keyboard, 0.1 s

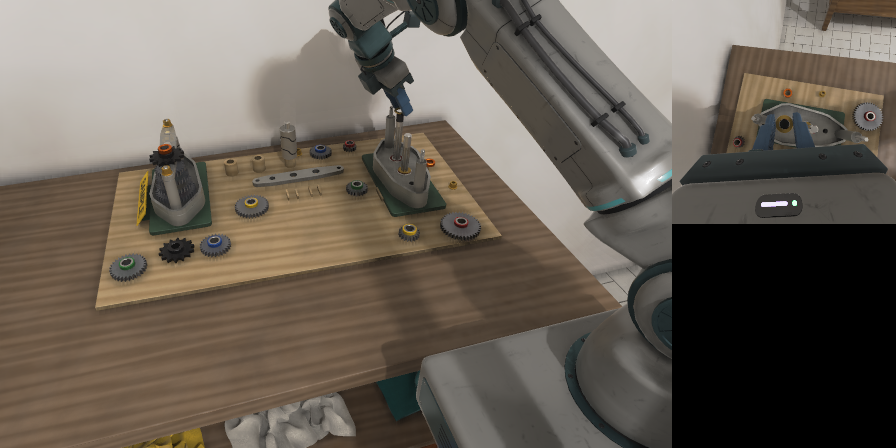R 128 444 896, 44 87 24, 48 0 -88, 25. Base. Camera 613, 0 64 77, 100 1 0

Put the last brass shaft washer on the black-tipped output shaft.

> f4 x25
